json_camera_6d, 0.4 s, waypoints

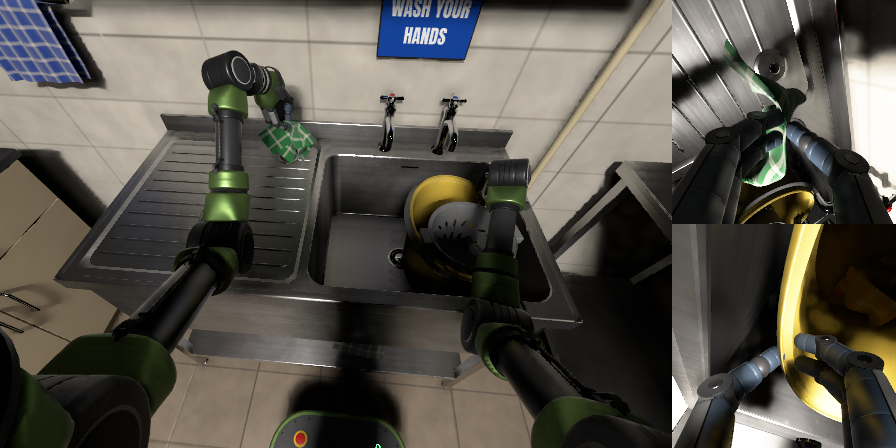R 465 -83 880, 5 26 96, -89 44 -8, 8, tips 0 -8 145, 12 18 146, -12 16 146. L -139 -284 801, 18 33 93, 49 -85 20, 0, tips 0 10 147, 12 -7 148, -12 -7 148. Camera 1513, 0 -63 -78
{"right": {"position": [0.465, -0.083, 0.880], "rotation": [0.444, 0.860, -0.252, -0.895, 0.440, -0.076], "gripper": 0.008, "thumb": [0.000, -0.008, 0.145], "index": [0.012, 0.018, 0.146], "middle": [-0.012, 0.016, 0.146]}, "left": {"position": [-0.139, -0.284, 0.801], "rotation": [-0.854, -0.414, 0.315, 0.487, -0.850, 0.202], "gripper": 0.000, "thumb": [0.000, 0.010, 0.147], "index": [0.012, -0.007, 0.148], "middle": [-0.012, -0.007, 0.148]}}

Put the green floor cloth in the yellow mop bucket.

{"right": {"position": [0.465, -0.083, 0.880], "rotation": [0.445, 0.859, -0.253, -0.894, 0.442, -0.072], "gripper": 0.000, "thumb": [0.000, 0.005, 0.139], "index": [0.012, 0.007, 0.143], "middle": [-0.012, 0.007, 0.143]}, "left": {"position": [0.001, -0.247, 0.769], "rotation": [-0.781, -0.473, 0.407, 0.571, -0.805, 0.161], "gripper": 0.000, "thumb": [0.000, -0.020, 0.129], "index": [0.012, 0.017, 0.136], "middle": [-0.012, 0.017, 0.135]}}
